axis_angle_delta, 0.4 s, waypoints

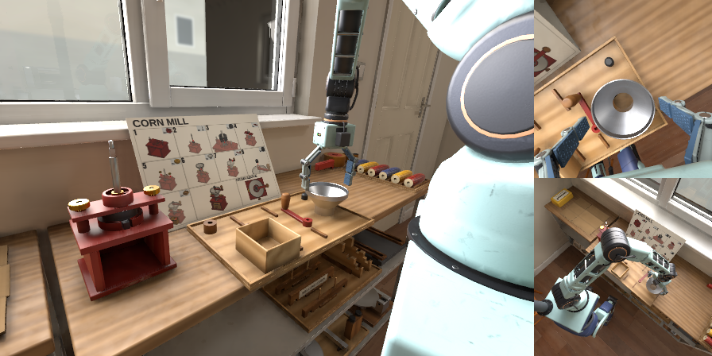R 335 -412 91, 0 0 -100, -57 -82 0, 135. Base. Camera 101 312 358, 49 -81 -32, -84 -53 5

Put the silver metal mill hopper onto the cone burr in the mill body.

position: 0.0 0.0 -2.2; rotation: -0.51 -0.15 -0.85 0.4
base: 0.0 0.0 0.0
